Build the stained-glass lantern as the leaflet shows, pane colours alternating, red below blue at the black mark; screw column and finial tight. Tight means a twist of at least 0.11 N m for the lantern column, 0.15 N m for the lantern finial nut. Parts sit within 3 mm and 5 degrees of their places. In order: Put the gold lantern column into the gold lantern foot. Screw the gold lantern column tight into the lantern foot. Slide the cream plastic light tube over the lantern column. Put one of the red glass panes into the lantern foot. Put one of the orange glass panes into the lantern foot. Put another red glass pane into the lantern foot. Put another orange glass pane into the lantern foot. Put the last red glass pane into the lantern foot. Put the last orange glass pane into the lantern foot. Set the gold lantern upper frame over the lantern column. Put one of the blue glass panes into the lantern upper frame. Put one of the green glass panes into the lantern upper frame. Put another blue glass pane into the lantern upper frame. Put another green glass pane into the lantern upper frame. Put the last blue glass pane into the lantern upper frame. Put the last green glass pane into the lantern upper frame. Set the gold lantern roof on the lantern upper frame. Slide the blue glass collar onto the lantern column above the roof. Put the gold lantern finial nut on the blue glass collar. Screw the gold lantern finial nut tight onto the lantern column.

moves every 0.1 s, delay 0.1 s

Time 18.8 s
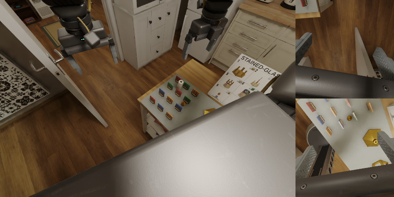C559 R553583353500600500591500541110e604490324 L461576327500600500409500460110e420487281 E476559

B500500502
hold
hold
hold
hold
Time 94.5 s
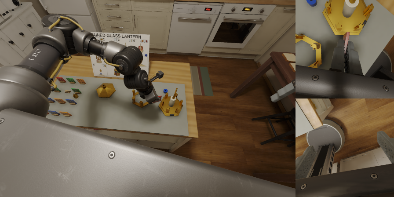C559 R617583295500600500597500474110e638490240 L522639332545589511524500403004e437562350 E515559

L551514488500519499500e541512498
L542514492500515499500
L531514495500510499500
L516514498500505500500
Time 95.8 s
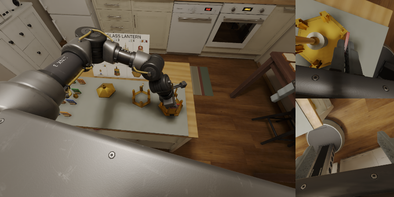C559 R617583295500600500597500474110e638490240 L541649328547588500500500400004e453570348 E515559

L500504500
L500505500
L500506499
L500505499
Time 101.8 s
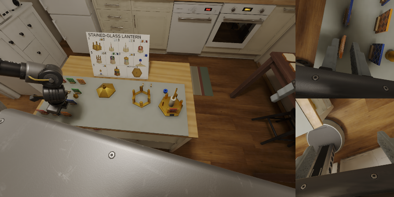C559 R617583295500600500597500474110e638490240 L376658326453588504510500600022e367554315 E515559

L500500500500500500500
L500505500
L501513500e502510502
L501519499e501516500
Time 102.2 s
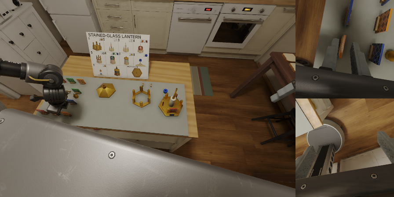C559 R617583295500600500597500474110e638490241 L376660326453588504510500600022e367556316 E515559

L500521499e500518498
L500518500e502514500
L500512500
L501505500
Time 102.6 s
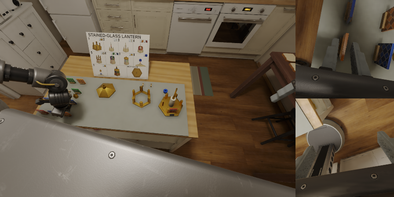C559 R617583295500600500597500474110e638490240 L377667326453588504510500600022e368562316 E515559

hold
hold
L500500500500500500478
hold
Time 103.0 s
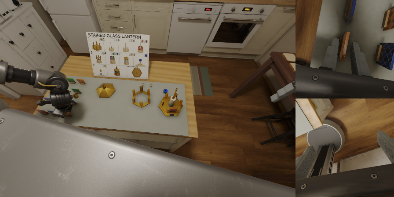C559 R617583295500600500597500474110e638490240 L377668326453588504510500600022e368562316 E515559

hold
hold
hold
hold
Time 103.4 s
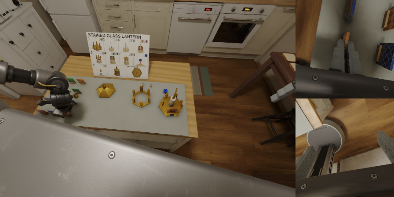C559 R617583295500600500597500474110e638490240 L377668326453588504510500600004e368562316 E515559

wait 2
L500490500
L501479501500501500500
L509471507500504499500
L520469514500507499500
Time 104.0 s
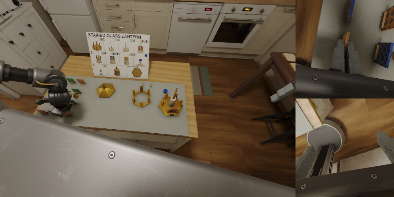C559 R617583295500600500597500474110e638490240 L378661327454589506512500599004e367559314 E515559

L532471520500511499500
L543474525499513497500e525481530
L550478525498515495500e529475534
L552480524497516494500e530476529
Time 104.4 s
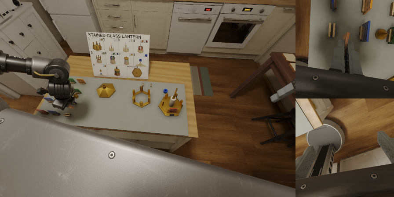C559 R617583295500600500597500474110e638490241 L392651335458590512527500596004e375551324 E515559

L554483520496516492500e524482520
L557485517495517489500e518486515
L558487513494518488500e514489511
L558487512493519487500e516489511
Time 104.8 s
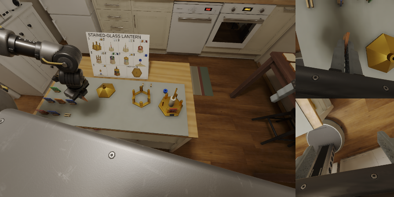C559 R617583295500600500597500474110e638490241 L414644343473595514549501587004e384545332 E515559

L559489509491520488500
L561489507491520489500
L561491503491521490500
L560492501492521492500
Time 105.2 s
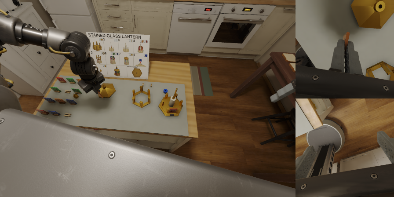C559 R617584295500600500597500474110e638490240 L439640346492599507572501570004e394542338 E515559

L560492499494521494500e541493520
L559493497496521497500
L558493496499521500500
L558494495502521501500
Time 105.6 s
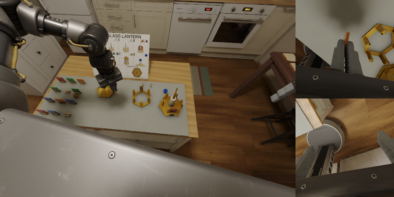C559 R617583295500600500597500474110e638489240 L464636345499600501589500545004e413539346 E515559

L558495494506521501500
L556496493510521502500e568493509
L556497492513520502500e573493504
L558498491514520501500e577488497
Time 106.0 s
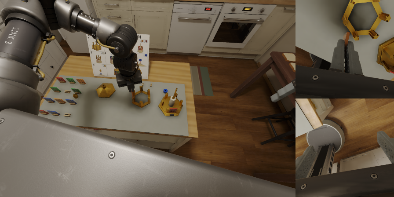C559 R617583295500600500597500474110e638489240 L487635343498599511599500516004e442537350 E515559

L557499490514520500500e575487490
L558500489515520499500e573491485
L558502488514519498500
L558503487512518498500
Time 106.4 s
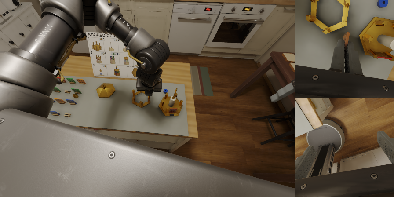C559 R617583295500600500597500474110e638490241 L514635338505594533599500484004e471534345 E515559

L558505487510517497500
L557508487509516497500
L556513490506515497500
L554518494504514498500
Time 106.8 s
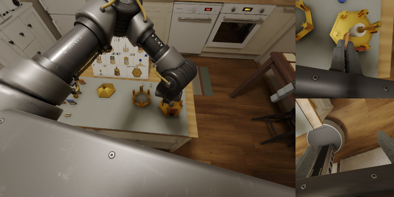C559 R617583295500600500597500474110e638490241 L535637333516590542593500464004e491540337 E515559

L544521504502511498500e514528494
L530521510501508499500e500533500
L515519510500505499500e494528504
L504515506e495517504
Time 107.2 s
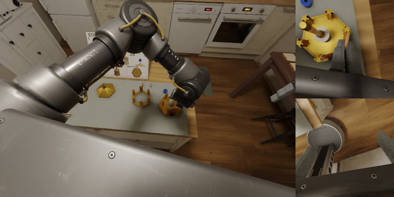C559 R617583295500600500597500474110e638490241 L552646334523588541587501451004e494552335 E515559

L499508503e497508501
hold
hold
hold
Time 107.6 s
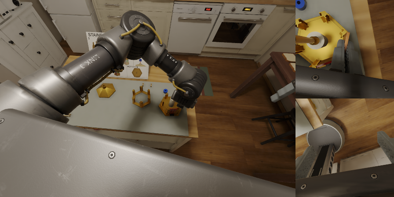C559 R617583295500600500597500474110e638490241 L552649335524588541587500450004e493554335 E515559

hold
hold
L499500500
L499500500
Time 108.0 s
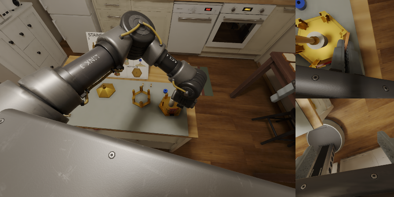C559 R617583295500600500597500474110e638490240 L552649335523588541587500450004e493554335 E515559

hold
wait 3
L499501500
L500504499
L500505500
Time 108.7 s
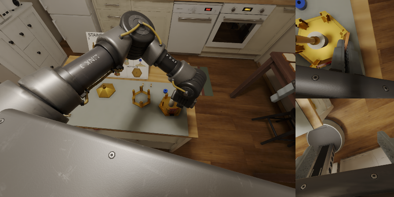C559 R617583295500600500597500474110e638490240 L552649335523588541587500450004e493555335 E515559

L500506500
L499505500e496510502
L499504500
L500501500
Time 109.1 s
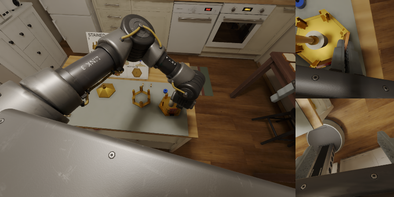C559 R617583295500600500597500474110e638490240 L552652335524588541587500450004e492558336 E515559

hold
hold
hold
L499509500
L499519500
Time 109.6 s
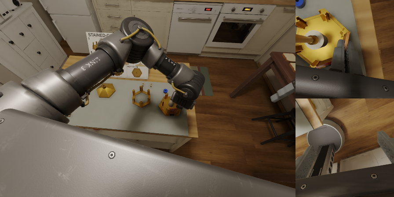C559 R617583295500600500597500474110e638490240 L552652335524588541587500450004e492559336 E515559

L500525500e497525498
L500523500e494527499
L499517500e495520499
L499509500e498512498
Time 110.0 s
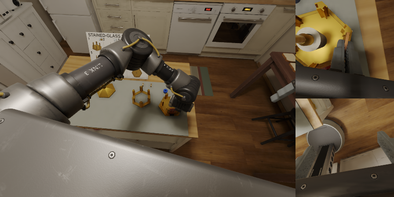C559 R617583295500600500597500474110e638490240 L552662335523588541587500450004e491568335 E515559

L500504500e500504499
L500501500501500500515
L500500500500500500511
hold
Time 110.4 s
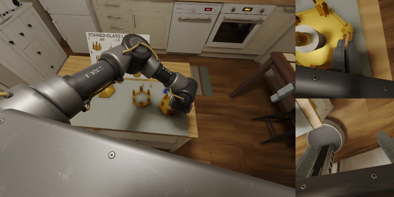C559 R617583295500600500597500474110e638490241 L552663335523588541587500450013e491569335 E515559

L499500500500500500500
hold
hold
hold
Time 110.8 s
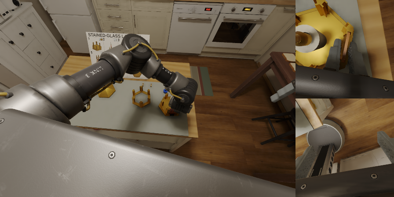C559 R617583295500600500597500474110e638490240 L552663335523588541587500450015e491569335 E515559

hold
L500489500
L500478500
L497464501
L491457500
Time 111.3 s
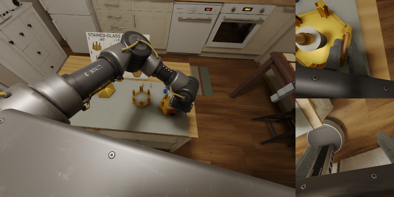C559 R617583295500600500597500474110e638490240 L552657335524588541587500450015e490564336 E515559

L478458500e487464512
L464466500e482459513
L452481499e475470515
L446495500e468486515
